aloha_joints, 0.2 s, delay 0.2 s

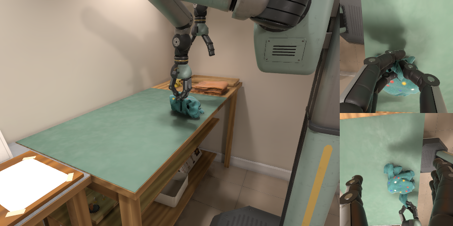R joints 138 49 -127 116 -78 27 -30, 469 -289 1103, 0 0 -100, -100 0 0, 126, tips 0 -75 145, 23 74 147, 0 74 147, -23 74 147. L joints 106 15 -111 115 -67 4 13, 428 20 940, 3 -3 -100, 100 8 3, 3, tips 0 11 144, 23 7 143, 0 -9 148, -23 0 145. Torso joints 755. Base. Camera 34 819 1207, 46 -81 -36, -87 -49 -1
[1.844, 0.258, -1.944, 2.005, -1.164, 0.077, 0.230, 0.03, 0.000, 0.011, 0.144, 0.023, 0.007, 0.143, 0.000, -0.009, 0.148, -0.023, 0.000, 0.145, 2.413, 0.849, -2.221, 2.024, -1.369, 0.479, -0.521, 1.00, 0.000, -0.075, 0.145, 0.023, 0.074, 0.147, 0.000, 0.074, 0.147, -0.023, 0.074, 0.147, 0.755, 0.000, 0.000, 0.000]

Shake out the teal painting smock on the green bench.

[1.986, 0.428, -1.883, 2.117, -1.180, 0.146, 0.186, 0.00, 0.000, -0.015, 0.129, 0.023, 0.015, 0.139, 0.000, 0.010, 0.138, -0.023, 0.010, 0.140, 2.417, 0.848, -2.220, 2.023, -1.372, 0.482, -0.523, 1.00, 0.000, -0.075, 0.145, 0.023, 0.074, 0.147, 0.000, 0.074, 0.147, -0.023, 0.074, 0.147, 0.753, 0.000, 0.000, 0.000]
